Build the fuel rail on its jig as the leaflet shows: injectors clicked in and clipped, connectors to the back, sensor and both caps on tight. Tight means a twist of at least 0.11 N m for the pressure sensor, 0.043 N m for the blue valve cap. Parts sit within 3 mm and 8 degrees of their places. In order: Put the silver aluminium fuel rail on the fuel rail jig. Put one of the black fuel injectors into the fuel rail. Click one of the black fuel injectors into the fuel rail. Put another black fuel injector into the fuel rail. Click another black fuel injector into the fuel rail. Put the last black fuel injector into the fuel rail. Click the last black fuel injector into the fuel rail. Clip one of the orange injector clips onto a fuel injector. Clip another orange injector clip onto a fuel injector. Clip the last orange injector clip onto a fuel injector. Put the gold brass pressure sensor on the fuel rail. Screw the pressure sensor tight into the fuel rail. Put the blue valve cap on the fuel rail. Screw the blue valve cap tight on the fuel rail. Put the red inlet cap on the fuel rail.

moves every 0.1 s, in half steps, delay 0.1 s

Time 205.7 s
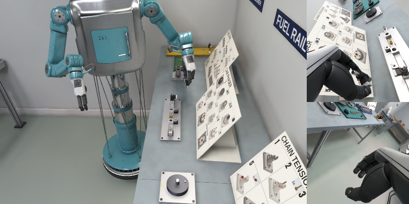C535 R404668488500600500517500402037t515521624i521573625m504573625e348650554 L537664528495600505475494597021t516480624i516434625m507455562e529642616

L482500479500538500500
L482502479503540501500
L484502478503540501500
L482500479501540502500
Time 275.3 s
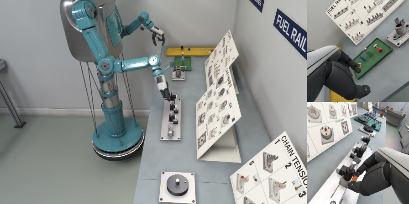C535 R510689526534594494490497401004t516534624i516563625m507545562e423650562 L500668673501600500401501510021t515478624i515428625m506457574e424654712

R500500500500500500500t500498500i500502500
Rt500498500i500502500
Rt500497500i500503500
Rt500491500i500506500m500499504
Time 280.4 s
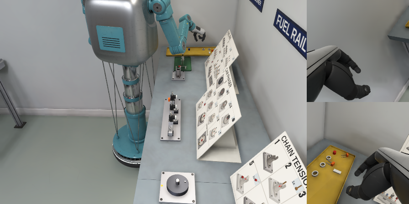C535 R579672695508594534598498480016t515525625i515569625m507544574e530651616 L445668729500600501462501407021t515478624i515428625m506457574e386654667

B504495521
B503497514
hold
hold
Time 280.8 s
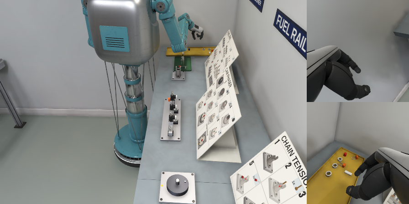C535 R577672704506594534599498486016t515525625i515569625m507544574e533651623 L441668730500600501468500405021t515478624i515428625m506457574e385654664

hold
hold
hold
R541500513500504500500t500499500i500501500
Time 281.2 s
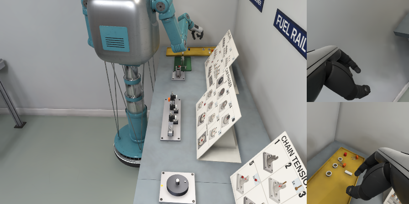C535 R577672703506594534599498486016t515525625i515569625m507544574e533651622 L441668730500600501468500405021t515478624i515428625m506457574e385654664

R581500526500508500500t500493500i500506500
R603504533501510502500t500491500i500509500
R602512532501512502500i500507500
R595524530501512502500
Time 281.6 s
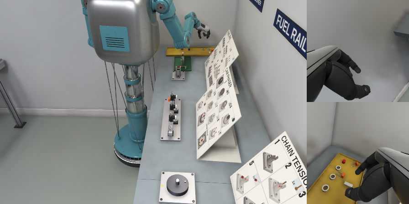C535 R595673710508594534598499480028t515518625i515577626m507544574e540646632 L441668730500600501468501405021t515478624i515428625m506457574e385654664

R586538527500510500500
R567552521500508500500
R547558513500506500500
R524550506
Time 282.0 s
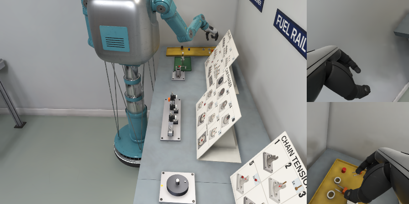C535 R610683714508594533596501474030t515516625i515578626m507544574e545640641 L441668730500600501468501405021t515478624i515428625m506457574e385654664

R510536503
R501520502
hold
hold
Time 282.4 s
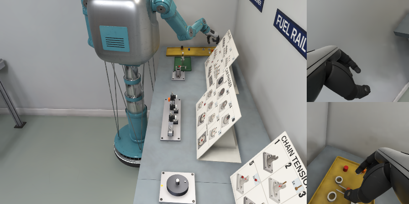C535 R611688715509594533596500473030t515516625i515578626m507544574e545639642 L441668730500600501468500405021t515478624i515428625m506457574e385654664

hold
R499516498500502500500t500507500i500495500
R501532497
R499544498i500495500
R500548500t500505500i500494500
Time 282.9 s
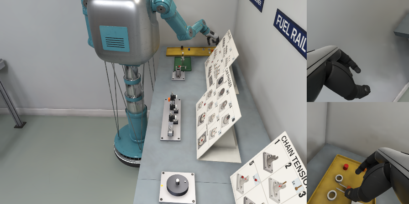C535 R611691714509594533596500473023t515521625i515574626m507544574e545639642 L441668730500600501468501405021t515478624i515428625m506457574e385654664

R500548500t500505500
R500542500i500494500
R500532500t500505500i500494500
R500520500t500505500i500494500
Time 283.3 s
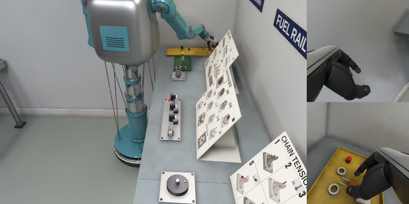C535 R611701714509594533596500473015t515526625i515568626m507544574e544638645 L441668730500600501468501405021t515478624i515428625m506457574e385654664

Rt500505500i500494500
Rt500505500i500494500
Rt500505500i501494500
Rt500502499i500497499
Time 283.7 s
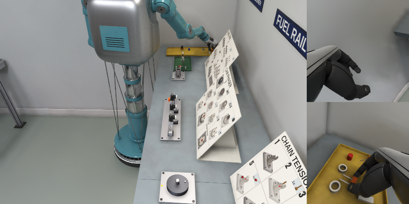C535 R611703714509594533596500473007t515531625i515562626m507544574e544637646 L441668730500600501468501405021t515478624i515428625m506457574e385654664

Rt500507498i501493498m500500499
Rt501511496i502489496m500500497
Rt501514495i502487495
R500490500m500500497
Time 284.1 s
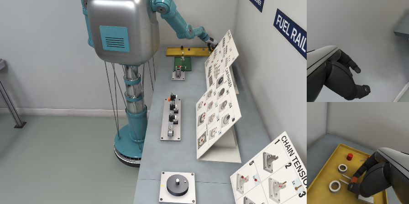C535 R611703714509594533596500473004t515533624i516560626m507544572e544637646 L441668730500600501468500405021t515478624i515428625m506457574e385654664

R500468500t501514496i502486496m500500497
R500444500m500500497e506510476
R500422500m500500497
R490410497500500500500
